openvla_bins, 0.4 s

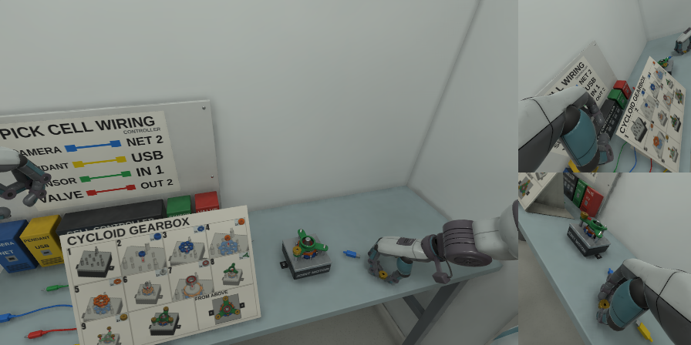R 372 301 759, 0 83 56, -64 -43 64, 17, tips 22 39 153, 34 76 154, 9 77 155. L -449 71 476, 0 83 55, -41 50 -76, 8, tips 24 -38 133, 26 -79 136, 9 -54 93. Base. Camera 1552, 0 -83 -56

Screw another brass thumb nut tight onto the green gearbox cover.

127 118 122 128 128 128 4 128 126 129 128 128 128 127 129 128 128 128 128 128 128 128 18 128 128 128 128 128 128 128 128 128 128 128 128
